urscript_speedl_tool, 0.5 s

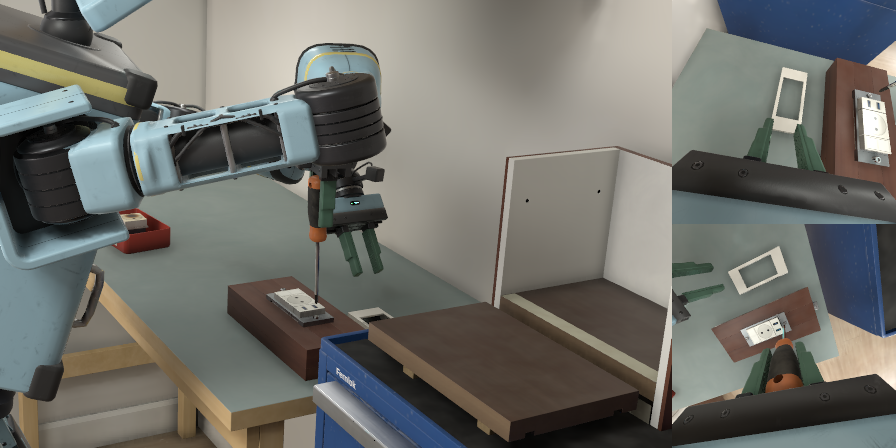R 3 504 1603, 0 100 0, 35 0 -94, 33. L 84 641 1762, 31 77 -56, -87 0 -49, 30. Base. Camera 728, 2 31 95, 100 -5 0

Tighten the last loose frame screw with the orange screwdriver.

speedl(in_tool([-0.007, -0.046, -0.005, -0.01, 0.00, -1.72]), a=5) # right
rq_move(255) # right
speedl(in_tool([0.000, 0.000, 0.000, 0.00, 0.00, 0.00]), a=5) # left
rq_move(186) # left
set_base([0.000, 0.000, 0.000])
